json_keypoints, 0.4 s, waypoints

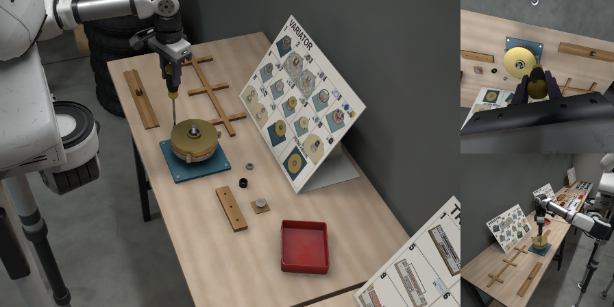R 533 273 1085, 0 0 -100, -39 92 0, 31. Base. Camera 248 -831 1982, 26 64 -72, 93 -36 3
{"arm": {"points": [533.4, 273.7, 1205.1, 543.1, 250.0, 1085.2, 523.1, 296.8, 1085.1]}, "base": [0.0, 0.0, 0.000]}

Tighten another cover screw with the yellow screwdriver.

{"arm": {"points": [533.5, 275.0, 1203.1, 528.6, 266.6, 1083.1, 539.1, 283.7, 1083.1]}}
